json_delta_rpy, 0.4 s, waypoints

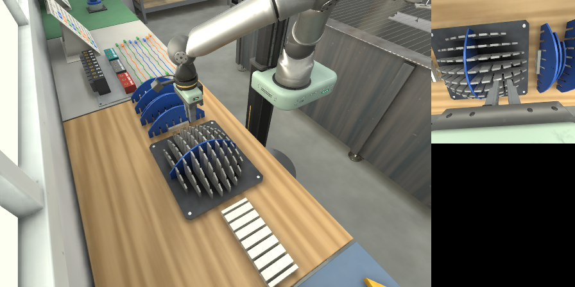R 103 -510 165, 0 0 -100, -100 -1 0, 16. Base. Camera 662 -721 674, -59 32 -74, 49 87 -2

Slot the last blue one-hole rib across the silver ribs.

{"arm": {"position": {"x": -160.9, "y": 12.5, "z": -10.1}, "rotation": {"roll": 0.1, "pitch": 0.2, "yaw": 0.0}}}
